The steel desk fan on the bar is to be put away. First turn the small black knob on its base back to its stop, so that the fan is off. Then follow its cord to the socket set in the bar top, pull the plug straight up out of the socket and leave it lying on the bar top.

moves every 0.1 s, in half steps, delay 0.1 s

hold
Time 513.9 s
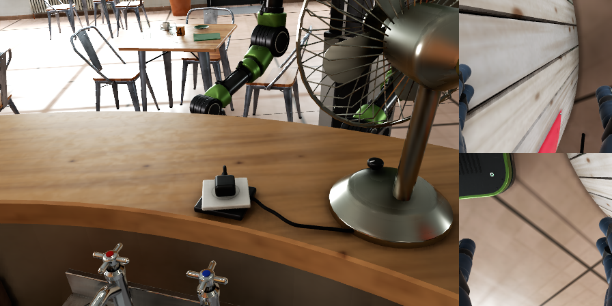C531 R490677543500600500431500428126t500425646i512574647m488574647e533587588 L569676466467588465561548564126t500575645i512426647m488426647e632586532

L500500502
hold
R502498502
R502498502 L502498500
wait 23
R500506502 L500506502
R500518502e500518500 L500518502e500518500
R500538502e500536500 L500538502e500536500
R502556502e498552498 L500556500e498552498
R502564502e498556498 L500562500e498558498
R502562500e498558498 L502562500e498558498
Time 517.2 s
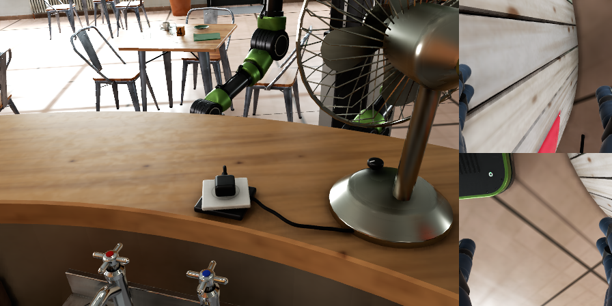C531 R490683544500600500431500428126t500425646i512574647m488574647e532594588 L569683466467588465561548564126t500575645i512426647m488426647e632592532

R502560500e500558500 L502560502e500558500
R502558500e500558500 L502558502e500558500
R502554502e502558502 L502554502e502558502
R500542502e504556504 L500542502e504554504
hold
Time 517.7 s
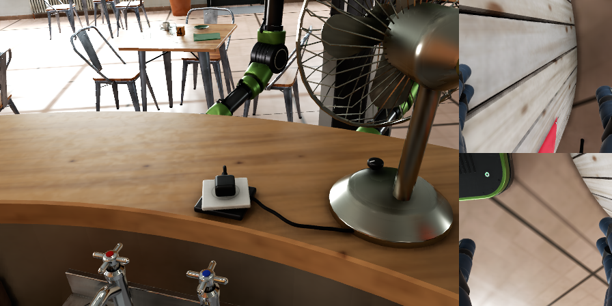C531 R490695543500600500431500428126t500425646i512574647m488574647e532605588 L569694466467588465561548564126t500575645i512426647m488426647e632603532

hold
hold
hold
hold
hold
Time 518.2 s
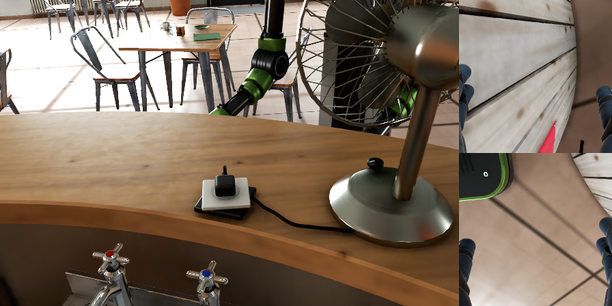C531 R490697544500600500431500428126t500425646i512574647m488574647e533607588 L569696466467588465561548564126t500575645i512426647m488426647e632606532

R502498500500498500500t500501500i500499500m500499500
R500492496500488504500t500509500i500491500m500491500
R499484490499472510500t500512500i500488500m500488500
R497472484499454516500t500511500i500489500m500489500
R496458478502436522500t500510499i500490499m500490499
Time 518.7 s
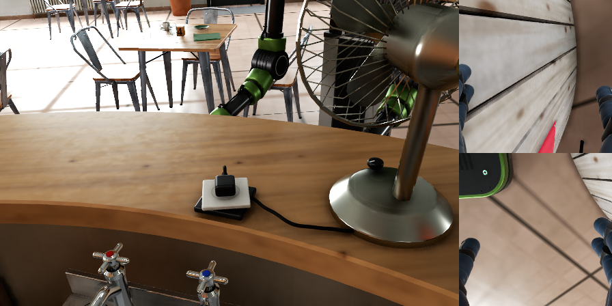C531 R490695543498600500437498422112t500435646i512564647m488564647e534607589 L569696466467588465561548564126t500575645i512426647m488426647e632606532

R496440470504418526500t500511500i500489500m500489500
R497426466508406531500t500511500i500489500m500489500
R501410460512398533500t500512500i500488500m500488500
R505400458517396535500t500511500i500489500m500489500
R509386455523398538500t500511500i500489500m500489500
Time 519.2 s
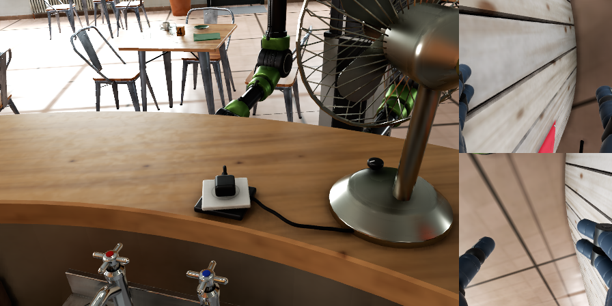C531 R489683536480598497490495401080t500451646i512548647m488548647e539608595 L569696466467588465561548564126t500575645i512426647m488426647e632606532

R513376457529400540500t500511500i500488500m500488500
R515364453535404546500t500507500i500494500m500494500
R519356453540408547500t500509499i500493499m500493499
R523346452544416553500t500503500i500497500m500497500
R531338454546424555500t500508499i500494499m500494499
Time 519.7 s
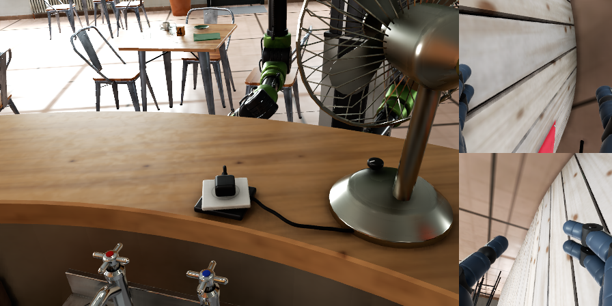C531 R490658527456589496551522417054t500464645i512536646m488536646e540608600 L569696466467588465561548564126t500575645i512426647m488426647e632606532

R539334455544436559500t500519495i500485497m500485497
R549334456540446559500t500505500i500496500m500496500
R557334460534460558500t500496501i500502501m500502501
R565334463528470556500
R575338460520480553500
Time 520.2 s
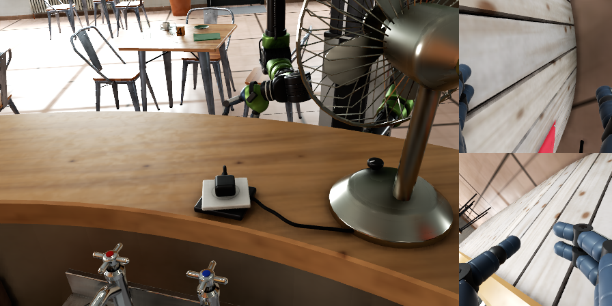C531 R498625518427568495562563453041t500471645i512530646m488530646e539608597 L569696466467588465561548564126t500575645i512426647m488426647e632606532

R583346452512486547500
R588360437501490542500
R588372421493492535500t500499500
R591390401482492525500
R591406381473490516500
